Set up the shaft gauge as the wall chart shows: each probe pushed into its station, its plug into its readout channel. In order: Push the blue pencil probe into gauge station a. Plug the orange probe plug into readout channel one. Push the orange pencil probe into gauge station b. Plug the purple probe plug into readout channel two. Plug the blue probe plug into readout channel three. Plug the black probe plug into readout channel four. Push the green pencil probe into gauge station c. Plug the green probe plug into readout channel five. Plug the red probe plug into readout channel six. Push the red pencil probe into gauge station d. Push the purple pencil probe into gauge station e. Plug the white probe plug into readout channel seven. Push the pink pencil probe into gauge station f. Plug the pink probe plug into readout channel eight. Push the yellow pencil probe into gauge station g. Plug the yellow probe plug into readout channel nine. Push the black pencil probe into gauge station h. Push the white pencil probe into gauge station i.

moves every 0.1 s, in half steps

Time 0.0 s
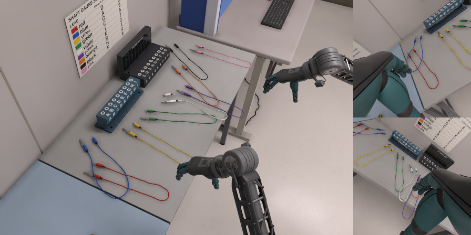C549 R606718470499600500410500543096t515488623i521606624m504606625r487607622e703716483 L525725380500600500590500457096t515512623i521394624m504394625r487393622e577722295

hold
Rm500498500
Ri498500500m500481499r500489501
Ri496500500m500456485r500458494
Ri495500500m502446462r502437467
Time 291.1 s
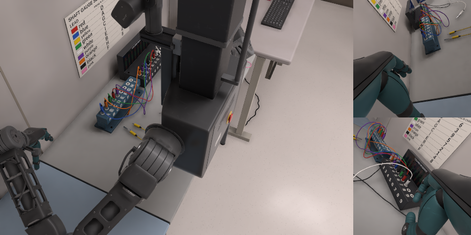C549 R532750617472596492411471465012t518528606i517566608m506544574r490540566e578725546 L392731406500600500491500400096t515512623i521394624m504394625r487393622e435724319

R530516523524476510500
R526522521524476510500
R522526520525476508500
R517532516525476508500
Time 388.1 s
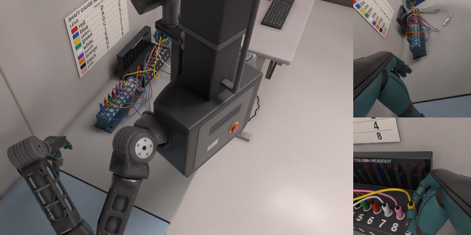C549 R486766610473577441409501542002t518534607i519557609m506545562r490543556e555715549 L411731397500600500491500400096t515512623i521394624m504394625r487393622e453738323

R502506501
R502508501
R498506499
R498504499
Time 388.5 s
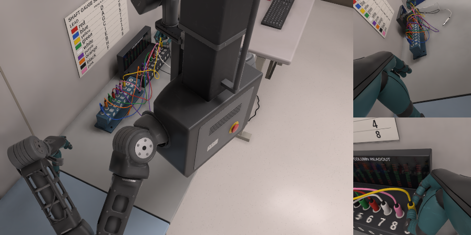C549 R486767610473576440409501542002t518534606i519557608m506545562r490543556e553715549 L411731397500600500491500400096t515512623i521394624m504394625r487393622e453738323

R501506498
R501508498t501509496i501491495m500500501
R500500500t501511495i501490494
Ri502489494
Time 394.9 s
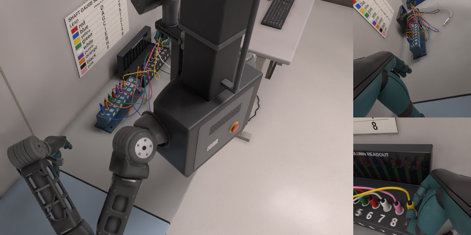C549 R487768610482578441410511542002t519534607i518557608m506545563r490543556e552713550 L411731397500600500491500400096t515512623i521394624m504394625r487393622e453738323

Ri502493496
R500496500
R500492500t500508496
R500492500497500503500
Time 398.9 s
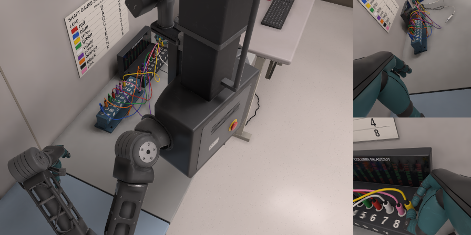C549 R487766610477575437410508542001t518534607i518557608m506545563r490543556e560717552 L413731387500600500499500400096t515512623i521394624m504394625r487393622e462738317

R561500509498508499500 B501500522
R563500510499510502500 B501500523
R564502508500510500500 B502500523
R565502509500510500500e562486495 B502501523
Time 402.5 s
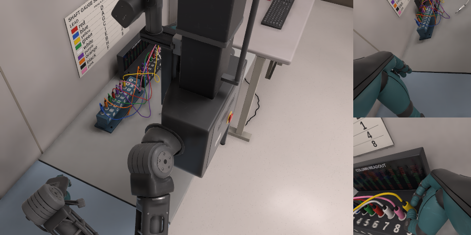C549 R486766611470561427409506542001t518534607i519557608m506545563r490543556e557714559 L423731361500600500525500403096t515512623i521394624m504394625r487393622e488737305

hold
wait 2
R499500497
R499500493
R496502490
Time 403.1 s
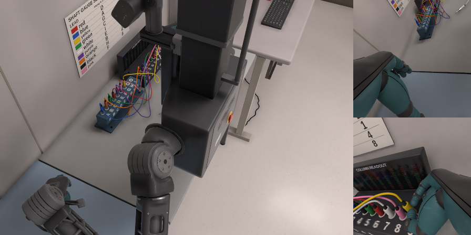C549 R486766610470561427409506541001t518534607i519557608m506545563r490543556e558713559 L423731361500600500525500403096t515512623i521394624m504394625r487393622e488737305

R496502490
R498502495
R500502500
R502504501
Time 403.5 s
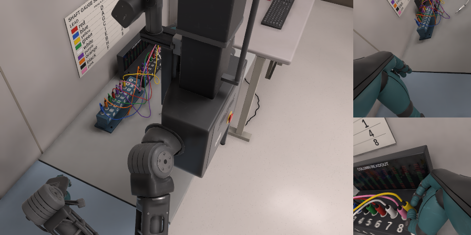C549 R485767609470561427409506542001t518534607i519557608m506545563r490543556e559713559 L423731361500600500525500403096t515512623i521394624m504394625r487393622e488737305

R500504500
R500504500
R501504503
R502502505
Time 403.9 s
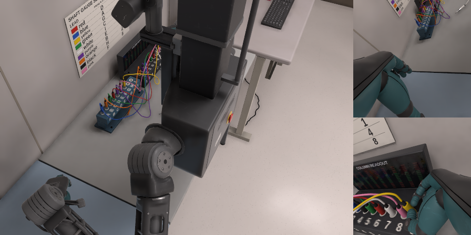C549 R485768609470561427409506542001t518534607i519557608m506545563r490543556e559714559 L423731361500600500525500403096t515512623i521394624m504394625r487393622e488737305

R504502506
R504502506
R503504503i500493496
R503504503
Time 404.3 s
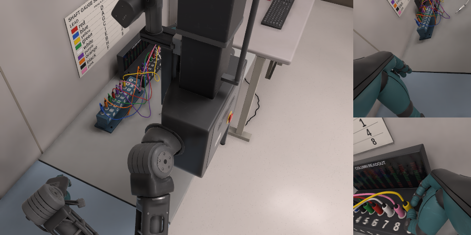C549 R486768610470561427409506542001t518534607i519556608m506545563r490543556e557714559 L423731361500600500525500403096t515512623i521394624m504394625r487393622e488737305

R501506503t501509495i501493497
R502508501t502511494i502491496
R501508498t501513493i502490495
R500500500t501514492i502488493
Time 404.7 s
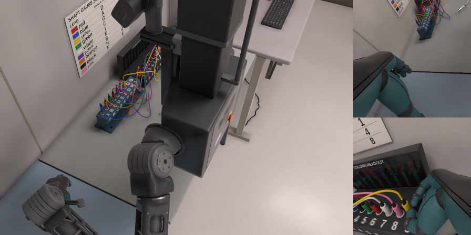C549 R486769611470561427409505542001t519535606i519556608m506545563r490543556e556715559 L423731361500600500525500403096t515512623i521394624m504394625r487393622e488737305

R501500498t501515491i502486491
Rt501511493
Rt501510495i500490495
hold
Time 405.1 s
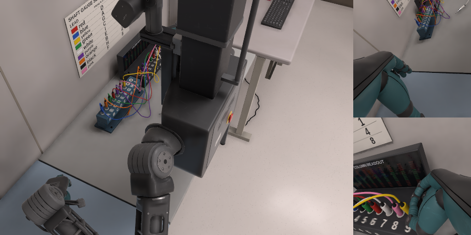C549 R486769611470561427409506542000t518541604i520551606m506545563r490543556e556715559 L423731361500600500525500403096t515512623i521394624m504394625r487393622e488737305

Ri501489494
Rt502512494i502488493
Rt502513493i502487492
Rt502514492
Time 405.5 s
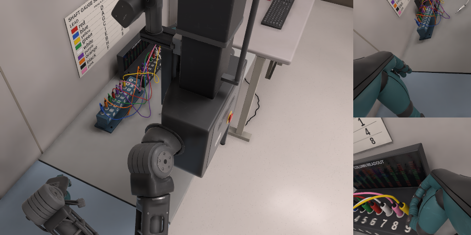C549 R486769611470561427409506542000t517541605i520551607m506545563r490543556e556715559 L423731361500600500525500403096t515512623i521394624m504394625r487393622e488737305

Ri503486491
hold
Rt503514491i503486490
Rt503515491
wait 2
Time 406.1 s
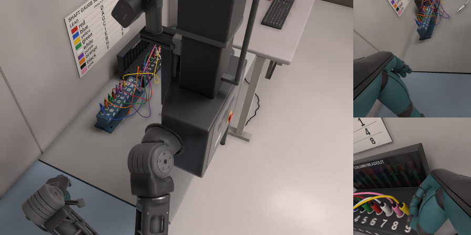C549 R486769611470561427409506542000t517541605i519551607m506545563r490543556e556715559 L423731361500600500525500403096t515512623i521394624m504394625r487393622e488737305

Rt503514492i503487491
R500500500t502506497i502495495m500500502r500499503
Rt501494500i499508499m500499507r500499505
R500500500502500501500t500489500i497514501m500498509r500497507
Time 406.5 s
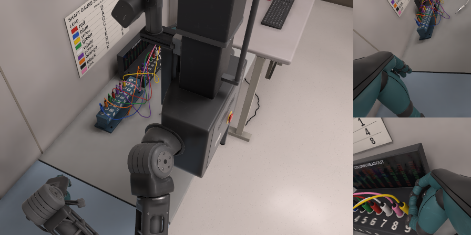C549 R486769611470561427409506541000t518540604i521555606m506544568r490542560e556715559 L423731361500600500525500403096t515512623i521394624m504394625r487393622e488737305

R502496494516500498500t499487502i495514501m500500506r500498507
R503492488526502495500t499489502m500500505r500499505
R502494490519502495500t500495501
R497498497507500499500t500499500
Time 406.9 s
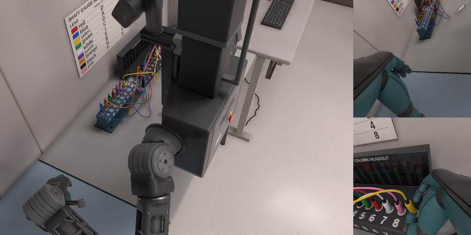C549 R487768610472572436410503542013t517527606i517566607m506544574r490540566e565708559 L424731361500600500525500403096t515512623i521394624m504394625r487393622e488737305

hold
R500500500
hold
R500500500503500499500
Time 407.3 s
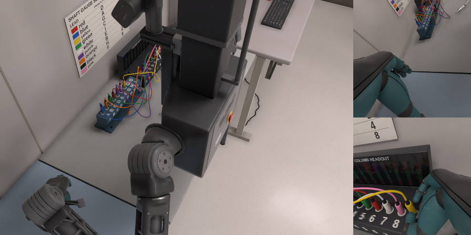C549 R486768610472571436409503542012t517528606i517566607m506544574r490540566e565708559 L423731361500600500525500403096t515512623i521394624m504394625r487393622e488737305

R497500497512500498500
R497500492521500496500
R500500494517500496500
hold
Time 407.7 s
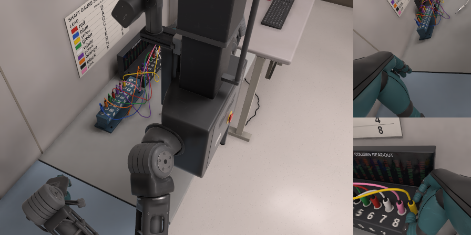C549 R486768609474579444409500542012t517528606i517566607m506544574r490540566e569701559 L423731361500600500525500403096t515512623i521394624m504394625r487393622e488737305

R498500499
Rt500505500i500495500
hold
Ri500495500
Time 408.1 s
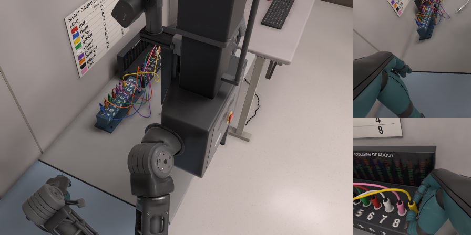C549 R486768609474579444409500542007t517531606i518563608m506544574r490540566e569700559 L423731361500600500525500403096t515512623i521394624m504394625r487393622e488737305

Ri500495500
Rt500501500i500495500
Rt500501500i500495500
Rt500498500i500499500
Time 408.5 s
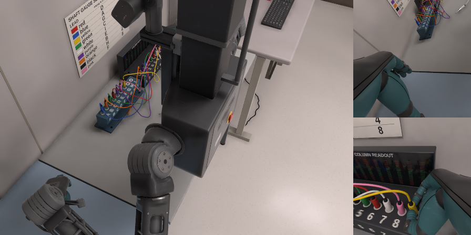C549 R486768609474579444409500542003t517533607i518558609m506544574r490540566e569701559 L423731361500600500525500403096t515512623i521394624m504394625r487393622e488737305

Rt501505497i501495496m500500499r500500499
Rt501512494i502489493m500500497r500500497
Rt502515492i503486491
Rm500500497r500500497
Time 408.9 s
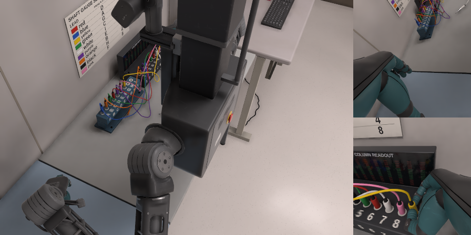C549 R485768609474579444409500542001t517534605i518558608m507544572r490540563e569701559 L423731361500600500525500403096t515512623i521394624m504394625r487393622e488737305

R502500501t502515493i503484491m500500497r500500497
Ri503484490m500500497
Rm500500497r500501497
Rt502514492m500500497
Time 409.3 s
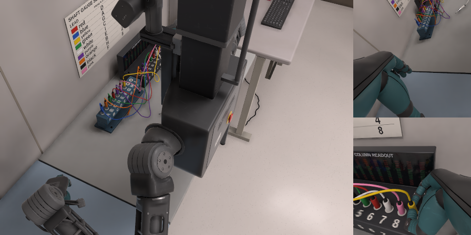C549 R486768609474579444409500542001t517535606i519558609m507544568r490540560e569701559 L423731361500600500525500403096t515512623i521394624m504394625r487393622e488737305

R502506501m500500497r500501497
R503510503
R503514503m500500497r500501498
R503516503
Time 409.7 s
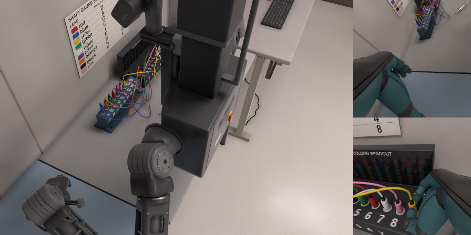C549 R486769610474579444409500542001t518535606i519558608m507544565r490542557e568702559 L423731361500600500525500403096t515512623i521394624m504394625r487393622e488737305

R504516501
R504518500499500502500
R505522498497500501500
R504524495
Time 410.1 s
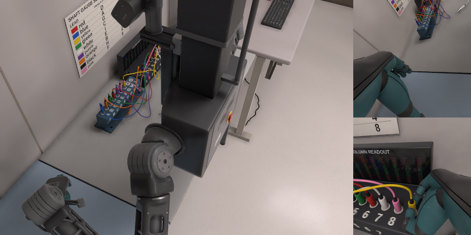C549 R486771610472578443410499543001t521534606i519558607m507544563r490542556e567705559 L423731361500600500525500403096t515512623i521394624m504394625r487393622e488737305

hold
hold
hold
R506512496t499512494i502488494m500501500r500501499
Rt499504498i500496498r500501500
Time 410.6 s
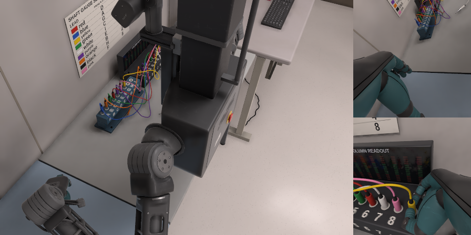C549 R486772610473578444410499543001t521534606i522557607m507544563r490542556e567706559 L423731361500600500525500403096t515512623i521394624m504394625r487393622e488737305

Rt500499500i498501500m500499500r500499500
Rt500496501i496503500m500499500r500499501
Rt500494501i499504500
Rt499494502i499507500m500500505r500499504
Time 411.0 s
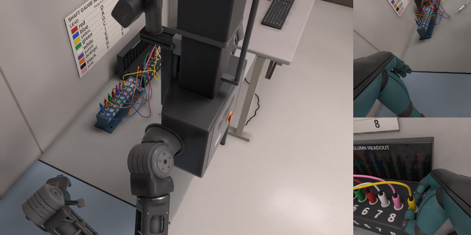C549 R486773610473578443410500543006t521531606i519561608m507544563r490542557e567706559 L423731361500600500525500403096t515512623i521394624m504394625r487393622e488737305

Rt498497500i498507500m500500506r500499505
Rt497499500i497506500m500500506r500498506
R499498502m500500506r500499505
R506488513r500500504
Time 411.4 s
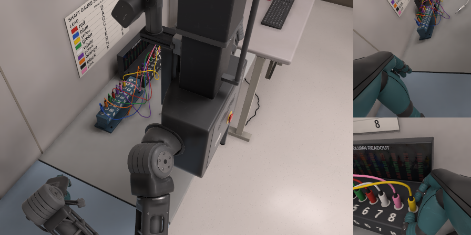C549 R486773610473578443410500543012t518528606i517568607m507543571r490540564e567706559 L423731361500600500525500403096t515512623i521394624m504394625r487393622e488737305

R512474524i499501501m500500503
R521458534i500498500
R527446535504498500500
R529444520515492500500i500498500
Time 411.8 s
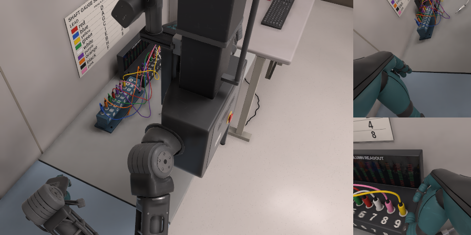C549 R491764616473578444409499542012t518528606i517567608m507543574r490540566e566704559 L423731361500600500525500403096t515512623i521394624m504394625r487393622e488737305

R527448502522486498500
R517468496516488498500i500499500m500500501
hold
hold
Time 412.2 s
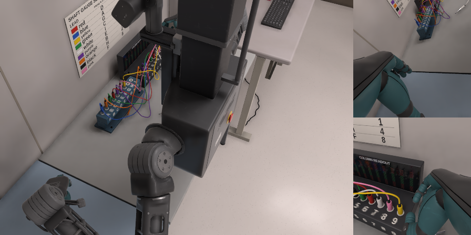C549 R494757617478585452406496535011t518528606i517566608m507543574r490540566e570694559 L423731361500600500525500403096t515512623i521394624m504394625r487393622e488737305

hold
hold
R498500499
R491498494500496500500
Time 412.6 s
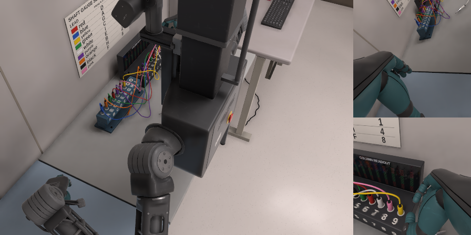C549 R494757617478585451406496535011t518528606i517566608m507543574r490540566e570694560 L423731361500600500525500403096t515512623i521394624m504394625r487393622e488737305

R482494491501492503500
R475492488502490505500
R469488486502486505500e489536500
R467484485502486505500e487548499
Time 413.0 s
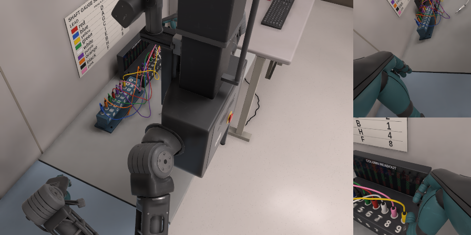C549 R489755614480585451404493527011t518528606i517566608m507543574r490540566e568699560 L423731361500600500525500403096t515512623i521394624m504394625r487393622e488738305

R468484487505486504500e484554496
R475484492507488503500e483552495
R481482499507492503500e479556494
R490484503506496502500e478558491
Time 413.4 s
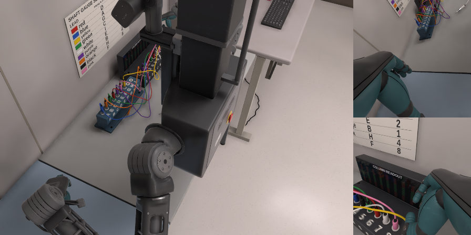C549 R484752612481586453402489519011t518528606i517566608m507543574r490540566e564711558 L423731361500600500525500403096t515512623i521394624m504394625r487393622e488737305

R499490508504500501500e475558488
R508494512503504499500e473556487
R516502513501508498500e474554485
R523508513500510496500e474548483
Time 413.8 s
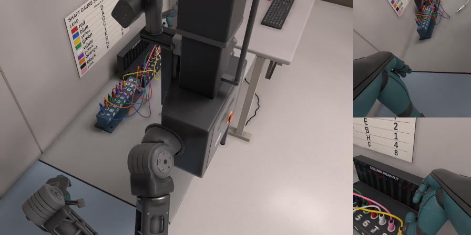C549 R485751615480587455403489521011t518528606i517566608m507543574r490540566e559723555 L423731361500600500525500403096t515512623i521394624m504394625r487393622e488738305

R527516513498512495500e474544483
R528518511495514496500e479540483
R527520507493512495500e480532486
R525520503493510495500e484524487
